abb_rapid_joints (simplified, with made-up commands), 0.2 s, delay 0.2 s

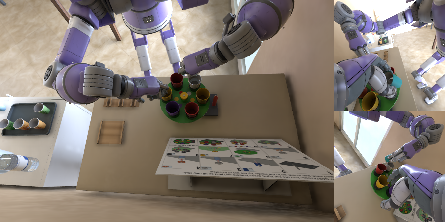R joints 108 34 -52 98 104 -91 -36, 479 -50 163, 0 0 -100, -17 99 0, 60, tips 15 9 124, 24 84 126, 6 84 125, -10 40 66. L joints -40 126 82 106 138 -74 -37, 411 118 167, -32 0 -95, 0 100 0, 38, tips 15 -19 124, 24 -71 126, 7 -72 125, -10 -41 61. Torso joints 311. Camera 782 16 721, -39 -4 -92, 20 97 -13
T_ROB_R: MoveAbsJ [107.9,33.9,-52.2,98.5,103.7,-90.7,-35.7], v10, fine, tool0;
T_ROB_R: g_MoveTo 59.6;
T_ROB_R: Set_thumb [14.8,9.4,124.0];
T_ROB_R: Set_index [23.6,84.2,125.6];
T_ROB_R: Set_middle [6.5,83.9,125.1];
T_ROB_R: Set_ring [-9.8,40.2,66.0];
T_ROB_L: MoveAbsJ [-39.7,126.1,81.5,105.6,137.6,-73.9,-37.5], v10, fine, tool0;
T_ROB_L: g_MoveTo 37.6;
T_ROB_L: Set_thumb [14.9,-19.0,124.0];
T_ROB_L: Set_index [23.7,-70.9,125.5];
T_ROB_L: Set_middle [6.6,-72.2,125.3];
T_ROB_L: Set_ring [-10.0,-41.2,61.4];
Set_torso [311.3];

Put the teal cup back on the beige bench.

T_ROB_R: MoveAbsJ [108.0,33.8,-52.1,98.5,103.7,-90.8,-35.7], v10, fine, tool0;
T_ROB_R: Set_thumb [14.9,10.1,124.0];
T_ROB_R: Set_index [23.6,84.3,125.6];
T_ROB_R: Set_middle [6.4,84.1,125.1];
T_ROB_R: Set_ring [-9.8,40.2,66.1];
T_ROB_L: MoveAbsJ [-35.2,120.6,82.2,116.2,128.1,-65.5,-36.9], v300, fine, tool0;
T_ROB_L: g_MoveTo 22.8;
T_ROB_L: Set_thumb [14.9,-22.3,123.6];
T_ROB_L: Set_index [23.6,-70.7,125.4];
T_ROB_L: Set_middle [6.5,-70.7,124.6];
T_ROB_L: Set_ring [-10.0,-41.3,61.3];
